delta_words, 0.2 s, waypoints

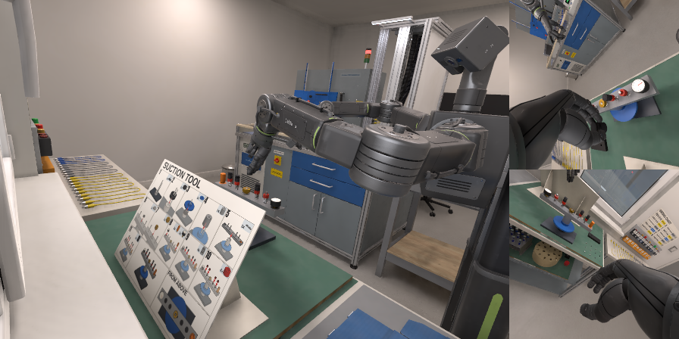R 246 211 1210, 0 100 0, -92 0 -39, 26, tips 13 20 105, 20 59 106, 5 59 105, -8 34 55, -18 32 50. L 7 201 723, -44 90 -2, -24 -14 -96, 12, tips 13 -26 104, 20 -50 104, 5 -52 105, -8 -35 51, -18 -34 46. Base. Camera 1273, 2 27 96, 100 -8 0

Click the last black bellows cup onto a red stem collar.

R right 0 close 1t500500500i500500500m500500500r500500500l500500500 L right 43 down 37 away 32 tipnear 1 ccw 2 close 12t500495499i499501500m500502499l500500500 B500500500
